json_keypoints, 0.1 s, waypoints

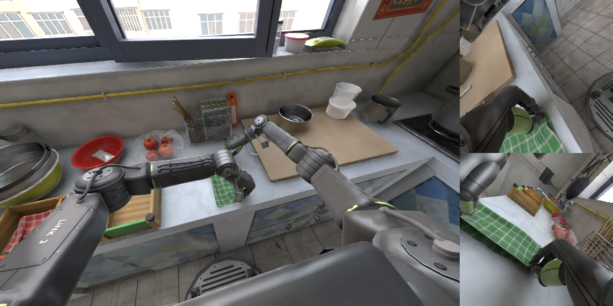R 570 -148 23, 0 24 -97, 4 97 24, 0, tips 17 52 120, 24 59 127, 5 41 118, -10 42 58, -22 41 52. L 365 -134 23, 0 24 -97, -4 97 24, 0, tips 12 -43 124, 23 -49 125, 5 -53 126, -10 -42 58, -22 -41 52. Base. Head -15 48. Camera 100 -22 599, 64 -17 -74, -26 -97 0
{"right": {"points": [569.9, -177.4, 138.9, 569.9, -157.9, 20.1, 570.7, -138.5, 25.0], "thumb": [17.4, 51.5, 120.1], "index": [23.8, 59.0, 126.6], "middle": [5.0, 41.3, 118.5], "ring": [-9.9, 42.3, 57.8], "little": [-21.9, 41.1, 52.1]}, "left": {"points": [365.4, -163.1, 139.0, 364.9, -124.5, 25.0, 365.6, -143.9, 20.2], "thumb": [11.9, -42.9, 123.9], "index": [23.4, -48.7, 124.6], "middle": [4.8, -53.1, 125.9], "ring": [-10.3, -41.9, 57.6], "little": [-22.0, -40.5, 52.3]}, "base": [0.0, 0.0, 0.000], "head": [-0.262, 0.837]}

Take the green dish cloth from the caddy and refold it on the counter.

{"right": {"points": [570.3, -175.6, 139.4, 570.3, -157.9, 20.3, 571.0, -138.4, 24.9], "thumb": [14.8, 36.2, 123.9], "index": [23.1, 57.8, 125.5], "middle": [6.0, 58.0, 124.9], "ring": [-10.0, 39.0, 63.2], "little": [-21.0, 38.8, 57.0]}, "left": {"points": [364.8, -161.2, 139.6, 364.5, -124.4, 25.0, 365.2, -143.9, 20.5], "thumb": [15.2, -36.5, 124.3], "index": [24.5, -58.2, 125.5], "middle": [6.4, -57.8, 125.2], "ring": [-10.4, -40.5, 64.2], "little": [-21.1, -39.5, 58.8]}, "base": [0.3, -0.5, 0.000], "head": [-0.281, 0.832]}
